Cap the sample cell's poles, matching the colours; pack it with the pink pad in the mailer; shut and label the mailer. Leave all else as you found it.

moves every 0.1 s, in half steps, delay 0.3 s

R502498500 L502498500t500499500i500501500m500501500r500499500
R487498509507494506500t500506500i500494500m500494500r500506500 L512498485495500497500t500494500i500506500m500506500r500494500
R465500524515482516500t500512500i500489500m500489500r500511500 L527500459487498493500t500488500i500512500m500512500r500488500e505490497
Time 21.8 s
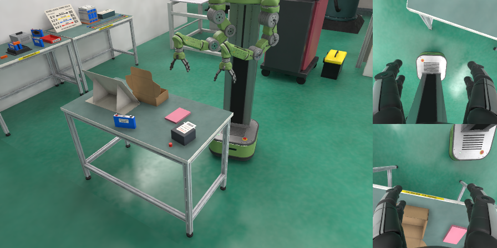C535 R481747803501600500594499466126t518426647i518574647m482574647r482426647e548710831 L567750750500600501405500532126t518574647i518426647m482426647r482574647e627715789

R442498535523472524500t500511500i500489500m500489500r500511500 L538502439482498489500t500489500i500511500m500511500r500488500e507486496
R424492539527466532500t500509499i500489499m500489499r500510499 L539504434480498489500t500491500i500511500m500511500r500489500e507484496
R405484534532458537500t500506500i500489500m500489500r500511500 L544506431478498488500t500494500i500511500m500511500r500489500e505490495
R387478529533452541500t500505500i500489500m500489500r500511500 L549504428479498486500t500495500i500511500m500511500r500489500
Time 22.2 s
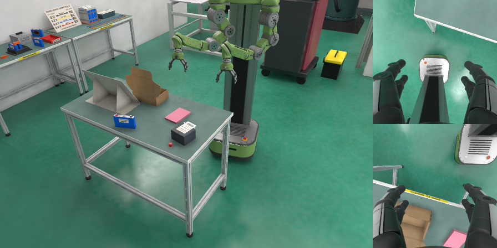C535 R475747806494600507596508475114t518435647i518565647m482565647r482435647e547710831 L571750744504600495405505531113t518565647i518435647m482435647r482565647e628714788

R378468519532450543500t500505500i500488500m500488500r500512500 L560500418476496482500t500495500i500511500m500511500r500489500
R376460508530450545500t500507500i500489500m500489500r500511500 L572496409472496479500t500493500i500511500m500511500r500489500
R381454497528452546500t500508500i500489500m500489500r500511500 L584492406471496474500t500492500i500511500m500511500r500489500
R386448488525452548500t500509500i500488500m500488500r500512500 L591490409472498472500t500491500i500511500m500511500r500488500
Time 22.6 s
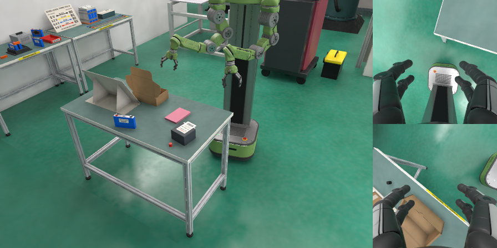C535 R453744813465591522594534509093t518443647i518552647m482552647r482448647e543714829 L580751728513597481406518528092t518556647i518448647m482448647r482551647e629712787

R390438478523454549500t500509500i500488500m500488500r500512500 L596490415474498471500t500491500i500512500m500512500r500488500
R394430469522456551500t500509500i500495500m500495500r500506500 L599490420475498469500t500491500i500506500m500506500r500495500
R405422461524456553500t500508500i500495500m500495500r500505500 L602488423475500469500t500492500i500505500m500505500r500495500
R414414456526458554500t500511500i500496500m500496500r500504500 L604484423477500467500t500489500i500504500m500504500r500497500
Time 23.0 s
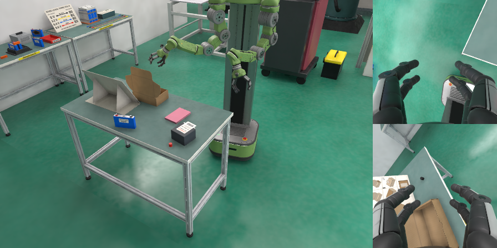C535 R427734811432571520570554547069t518454647i518538647m482538647r482462647e537717827 L598749708531588464410539521069t518546647i518461647m482461647r482538647e630713784

R428406449527462556500t500504500i500492499m500492499r500508499 L609482428480500466500t500496499i500509498m500509498r500491498
R443402440529464559500t500516496i500474492m500474492r500526492 L612480433480502464500t500484496i500526492m500526492r500474492
R461398433532464560500t500503500i500501500m500501500r500499500 L613478438483504461500t500497500i500499500m500499500r500501500
R477394428534466560500i500507501m500507501r500493501 L614476442486506459500i500493502m500493502r500507502
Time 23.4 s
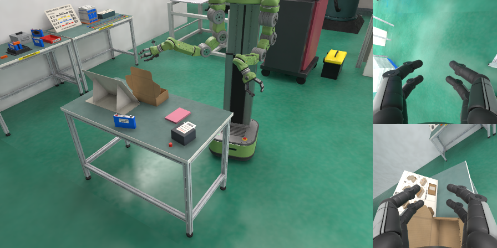C535 R407717802408539506531561573050t518465647i518531647m482531647r482468647e532719825 L619746691549573452422561512050t518534647i518468647m482468647r482532647e633715782

R496396418534466560500i500513503m500513503r500487503 L615474446488508458500
R513402408534468560500 L614478448488510456500
R529412402535470558500 L617480447491512452500
R542424399537472557500 L620482448496516450500i500499500m500499500r500501500
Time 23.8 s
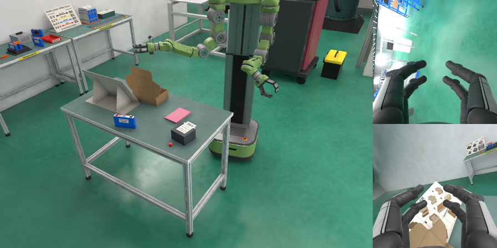C535 R399695787401500487488545589041t518470647i518527646m482527646r482473646e528720823 L643741677565552444442581507041t518530647i518473646m482473646r482527646e637717781

R556436399536474554500e501468490 L619488452503522447500e516512502
R570444396536474554500 L619496454508528444500e531520508
R578458396537472551500 L607508459514532446500
R584472397535474548500 L594526464521536450500
